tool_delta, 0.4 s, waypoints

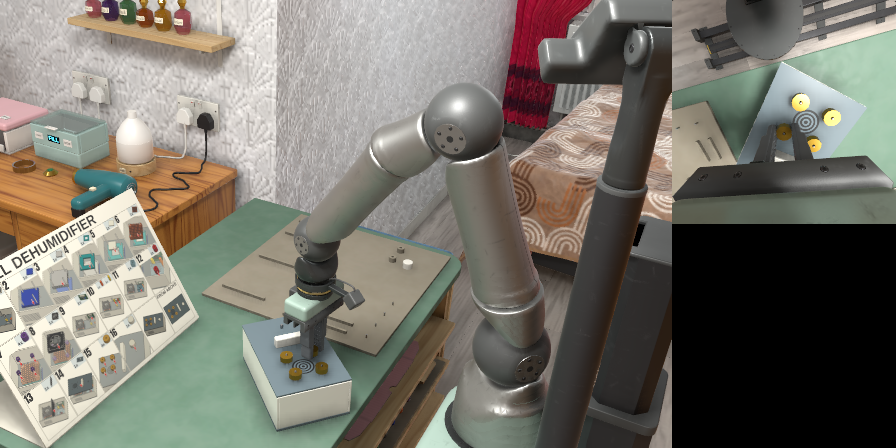R -3 820 1057, 0 100 0, -60 0 -80, 21. Base. Camera 921, 2 47 88, 100 -5 0

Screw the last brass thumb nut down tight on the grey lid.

R499499501500500508491 B500500500
